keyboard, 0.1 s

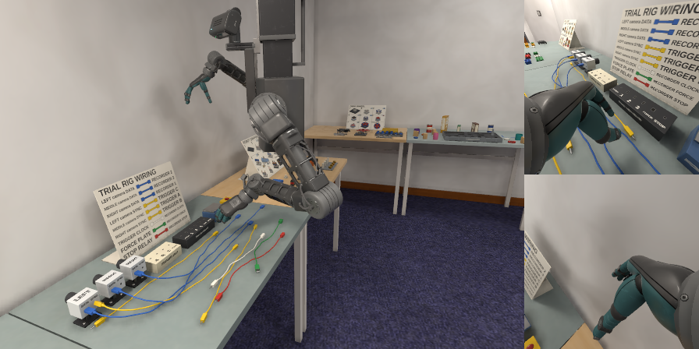R -328 129 1665, 0 100 0, -100 0 3, 96, tips 15 -12 123, 21 106 124, 4 106 125, -13 107 122. L -190 590 1242, -39 84 39, 72 1 69, 16, tips 15 -25 124, 15 -68 125, 6 -44 74, -10 -40 66. Base. Camera 681, -1 30 95, 100 4 0

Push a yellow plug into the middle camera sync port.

L> d3 f2 w1 k1 q4 x1
